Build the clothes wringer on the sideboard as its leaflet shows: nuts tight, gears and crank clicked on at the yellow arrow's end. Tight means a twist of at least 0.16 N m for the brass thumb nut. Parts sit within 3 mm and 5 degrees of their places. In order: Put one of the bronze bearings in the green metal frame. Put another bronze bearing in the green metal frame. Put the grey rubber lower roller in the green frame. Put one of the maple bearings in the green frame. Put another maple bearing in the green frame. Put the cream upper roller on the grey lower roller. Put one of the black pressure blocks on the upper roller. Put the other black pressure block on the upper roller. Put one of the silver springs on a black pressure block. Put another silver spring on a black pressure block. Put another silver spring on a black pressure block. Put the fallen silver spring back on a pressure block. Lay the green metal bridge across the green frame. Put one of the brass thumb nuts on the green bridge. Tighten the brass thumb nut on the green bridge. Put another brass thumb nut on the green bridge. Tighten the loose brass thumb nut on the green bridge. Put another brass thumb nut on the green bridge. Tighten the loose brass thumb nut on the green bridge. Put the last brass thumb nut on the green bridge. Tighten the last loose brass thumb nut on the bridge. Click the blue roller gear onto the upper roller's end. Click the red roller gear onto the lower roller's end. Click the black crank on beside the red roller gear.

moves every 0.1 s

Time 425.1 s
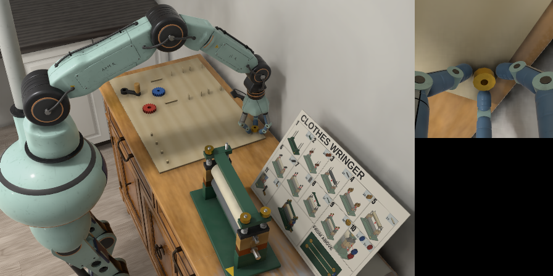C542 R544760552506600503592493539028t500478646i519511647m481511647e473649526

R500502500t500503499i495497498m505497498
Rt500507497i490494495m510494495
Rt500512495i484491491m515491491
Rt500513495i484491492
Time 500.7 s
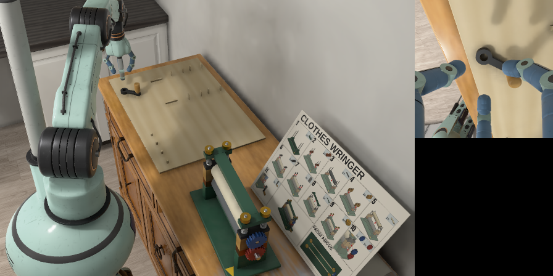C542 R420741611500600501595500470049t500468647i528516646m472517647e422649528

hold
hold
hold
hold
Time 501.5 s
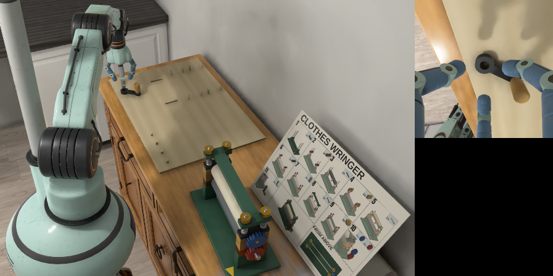C542 R420750611500600500595500470049t500468647i528516646m472517647e422654530

R500510499
R500504499
hold
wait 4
R500499500
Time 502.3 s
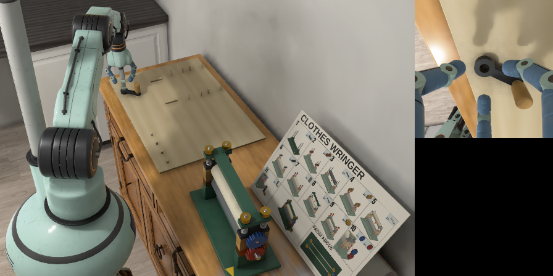C542 R420752611500600500595500470049t500468647i528516646m472517647e422655530

hold
hold
hold
R501509499
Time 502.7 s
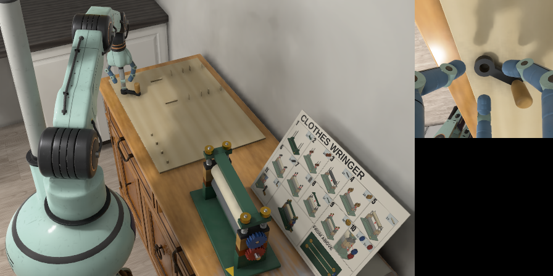C542 R420752611500600500595500470049t500468647i528516646m472516647e422655530

R501517498500499500500
R501518498
R501515499
R500512500
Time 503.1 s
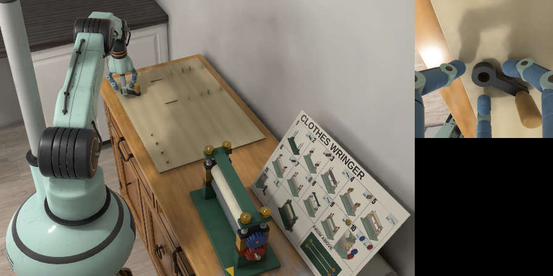C542 R421759610500600500596500470049t500468647i528516646m472517647e422659531

R500508501t500506500i495497500m505497500
R500504501t500512500i490494500m510494500
R500502500t500512500i490494500m510494500
Rt500506498i493496498m507496498
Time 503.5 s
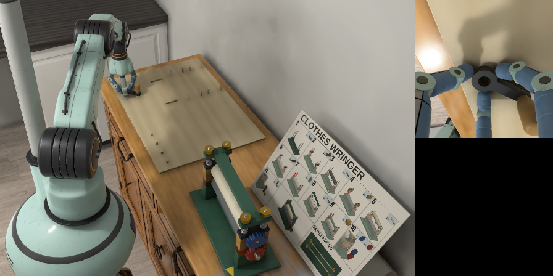C542 R421760610500600500596500470029t500479647i520511647m480512647e422660532

Rt500517492i479488489m521488489
Rt500526486i469482479m531482479
Rt500527485i469482477m532482477
Ri469482477m532481476
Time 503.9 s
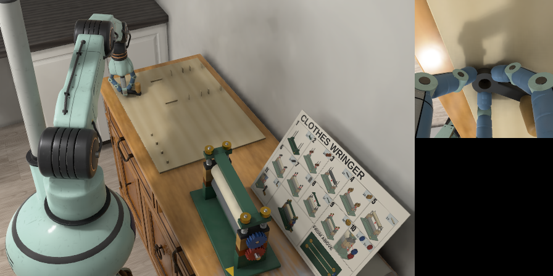C542 R421761610500600500596500470022t500483645i517508645m483511645e422660532

Ri468483477m532480476
Ri468484477
Rt500520489i473487483m526483482
Rt500517492i476490487m523485486
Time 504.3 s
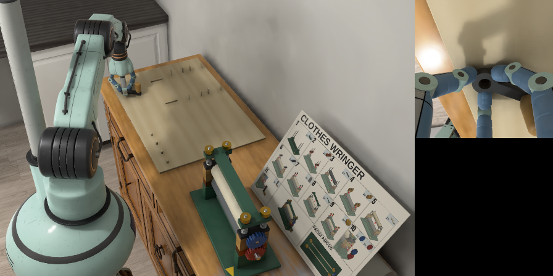C542 R421761610500600500596500470022t500482645i517508645m483511645e422660532

hold
R500499500t500518491i476489486
R500492499
R501484496501501500500
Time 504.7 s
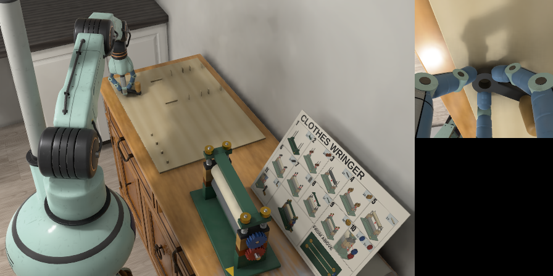C542 R421759610500600500595500470022t500482645i516509645m483511645e422659532

R505476484502503501500
R510472469503504501500
R515471456505506502500t500519490i474488484m526483483
R518471448506507503500t500522488i471487481m529482480
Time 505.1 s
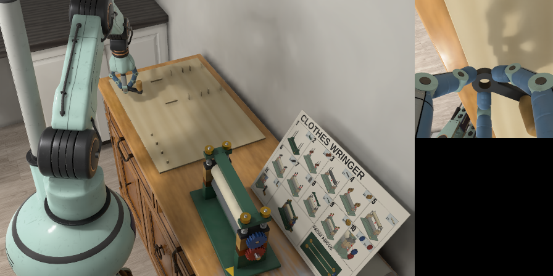C542 R426747595498600507593505463022t500482645i516509645m482510645e426638522

R519470443506508504500t500524486i469485478m532480476
R519470442506508504500t500525484i468484476m533480474
R520471443506508503500t500525485
R520473446505508504500m534480474
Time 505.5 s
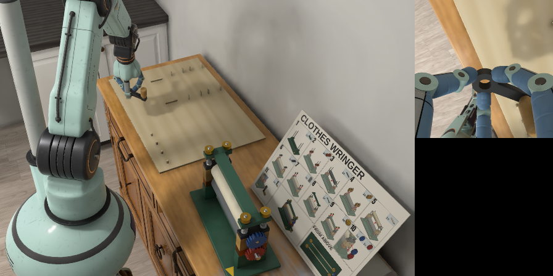C542 R434734571494598519587514454021t500483645i516509645m482510645e432613501

R520473447505507504500
R519473447505507504500
R519473444505508505500
R520473444505508505500
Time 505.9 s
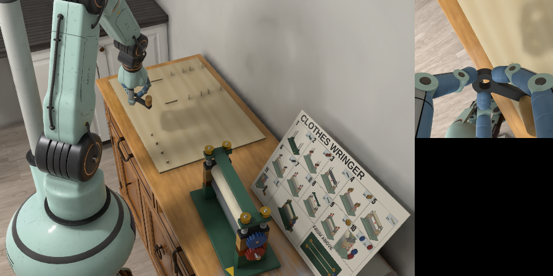C542 R442722547490595529580525445021t500483645i516509645m482510645e434599476

R522473445505507505500
R523473446505507505500
R525476446505507506500
R527479447505507506500
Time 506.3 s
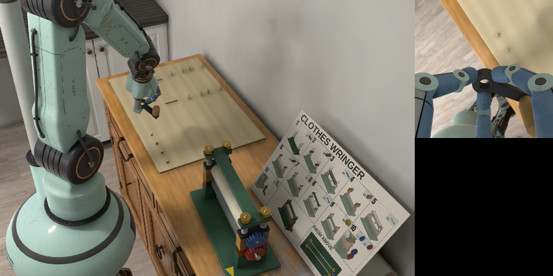C542 R452711523486591539571537440021t500483645i516509645m482510645e429592451

R531482447505508506500
R534484448504508507500
R537485448505507507500
R539487450505507506500
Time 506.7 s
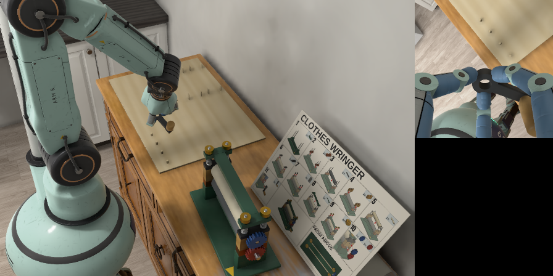C542 R467704501483585549560549436021t500483645i516509645m482510645e421591441

R541489451505507507500i468485477
R541492452504506508500
R542492453504506508500
R543490452505506507500
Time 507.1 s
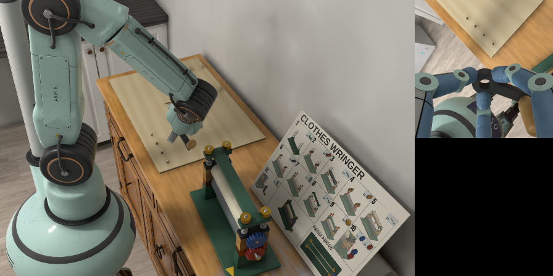C542 R484699480479579558547560435021t500483645i516509645m482510645e430591444

R544490451505506507500
R544491451505506508500
R544492450505506509500
R542492450505506509500t499524486i467486476m535481473
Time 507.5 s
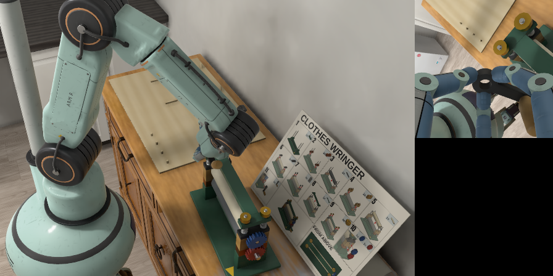C542 R502695459476571566533570437021t500483645i516509645m482510645e450596438

R537492454504505508500
R532493461504504506500m534482474
R523495473503503505500
R514497484
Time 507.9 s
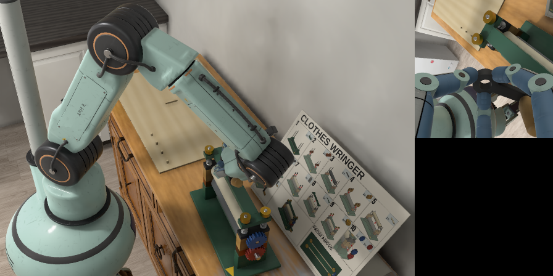C542 R514692444474565571523576439021t500484645i516510645m482511645e463602429

R506498493501501501500
hold
R500500499500500500500t499523487m535481474
hold
R500500500
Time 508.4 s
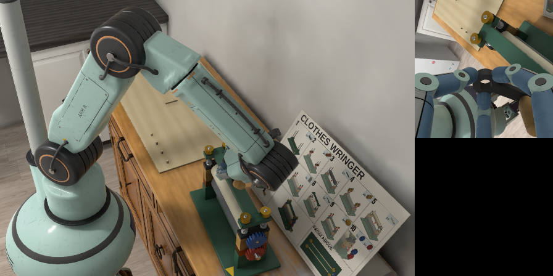C542 R515692443474565572522576439021t500484645i516510645m482511646e464603427

B500497500
B500491500
B500485500
B500480500
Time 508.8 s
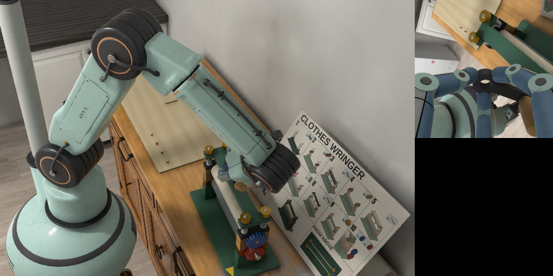C542 R516692440474565572522576439021t500484645i515510645m482511646e466603424

B499475500
B499470499
B500468499
Rt499522487m535482473 B500466500
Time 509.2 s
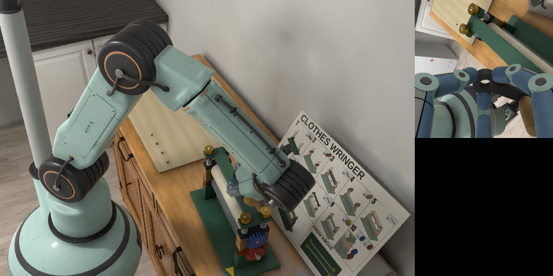C542 R521692428474565572522576439021t500484645i515510645m482511646e471603413

B500465500
B499465500
B499466499
B499468499
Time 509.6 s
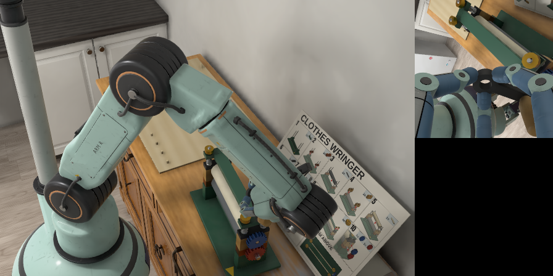C542 R527692414474565572522576439021t500484645i516510645m482511646e477603399

B500471500
Rt499522488 B500475500
B500481500
B500486500
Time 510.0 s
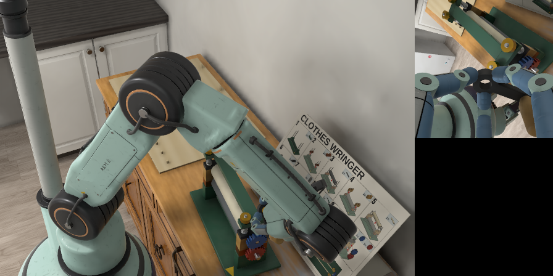C542 R532692404474564572522576439021t500484645i516510645m482511646e482603389

B500492500
hold
hold
R499512501504500502500
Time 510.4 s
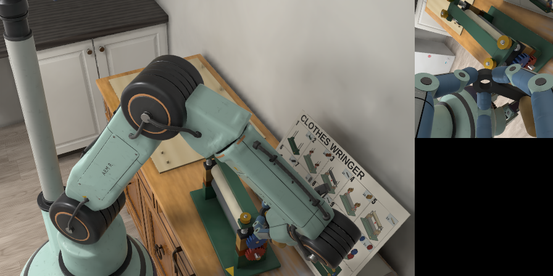C542 R533692403474565572522576439021t500484645i516510645m482511646e483603387

R500527500510500505500t499521488i467486477m536482473
R503540498515501507500
R504549498519501509500
R503555500520501510500
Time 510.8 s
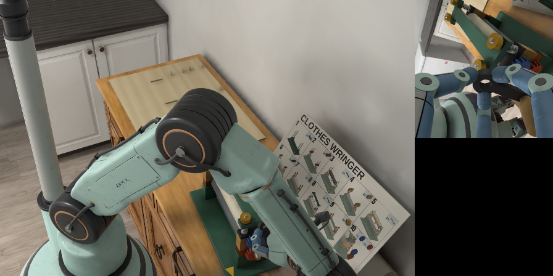C542 R534707403469545584513589457021t500484645i516510645m482511646e499617378

R503559500521501510500
R502559499521501510500
R502558499520500509500
R502548500515500507500
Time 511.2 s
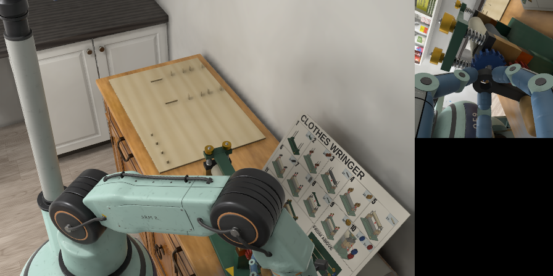C542 R535732402465512593499599487021t500484645i516510645m482511646e518649366

R501539501509501505500
R500525501504501502500t499521488m536482472
R500514500t499521488
R500507500t499521488
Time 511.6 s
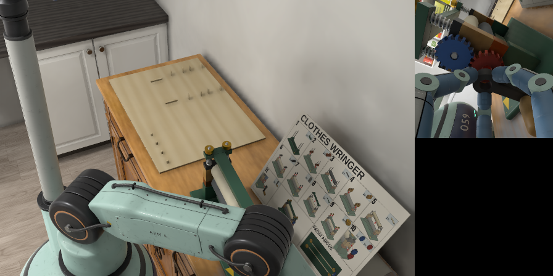C542 R535744403465502594494600496021t500484645i516510645m482511646e522665364

Rt499521488
Rt499521489
Rt499521489
Rt499520489
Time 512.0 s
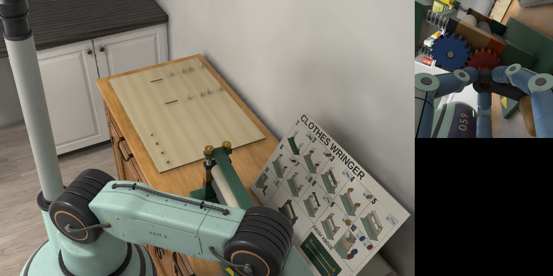C542 R535744403465502594495600496021t500484645i516510645m482511646e522666364

R498499504t499521488
R496498508t499521488
R497499509t499520488
R497500507t499520488
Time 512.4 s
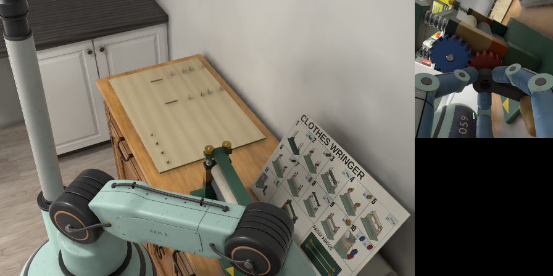C542 R534744405465502594495600496021t500484645i516510645m482511646e523664365

R498500504t499520488
Rt499520489
Rt499520489
R500500500t499520489
R500500501t499520489
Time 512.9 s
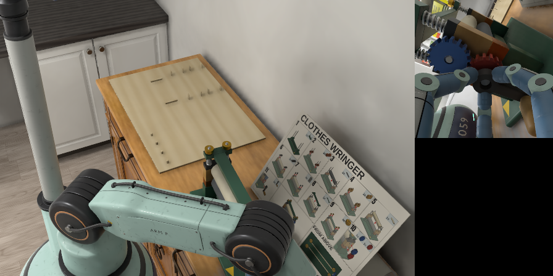C542 R533744406465502594495600496021t500484645i516510645m482511646e523664366

R499500504t498520489i467487477
R498499508499500500500t498520489
R497499508t498520489m536482471
R498500507t498520489
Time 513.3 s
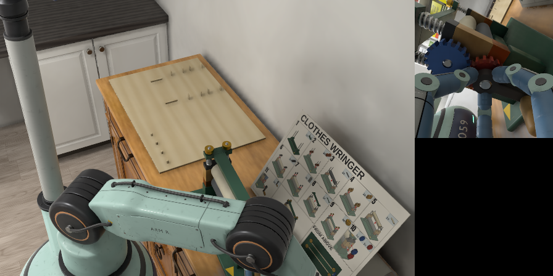C542 R533744408465503594495600495021t500484645i516510645m482511645e523663367

R498500506t498519489
Rt498519490
Rt498519490
Rt498519490
R498500505t498519490
R499500503t498519490
R500500500t498519490i467487478
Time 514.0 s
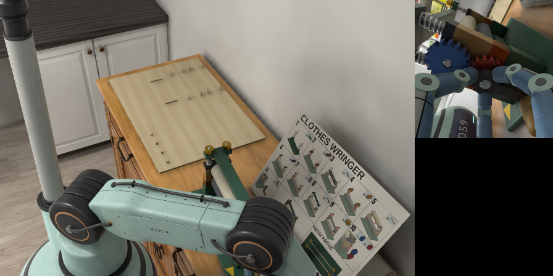C542 R533744408465503594495600495021t500484645i516510645m482512645e523663367

R501500498t498519490
R502499497t498519490
Rt498519489
Rt498519489i467487477
Rt498519489
